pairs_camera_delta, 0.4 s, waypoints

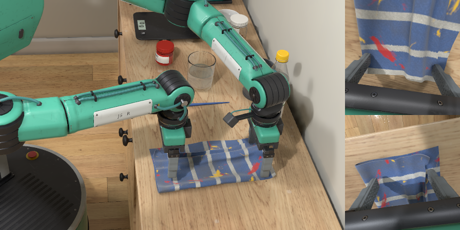R -7 105 1345, -5 76 65, -14 -65 75, 88. L 217 101 1399, -2 75 66, -14 -65 74, 110. Camera 1788, 5 -76 -65

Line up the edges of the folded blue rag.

R: position x=+0 y=-15 z=-3 rotation rx=+0.4 ry=-0.1 rz=-0.1 | L: position x=-1 y=+2 z=+3 rotation rx=-0.1 ry=+0.2 rz=-0.3
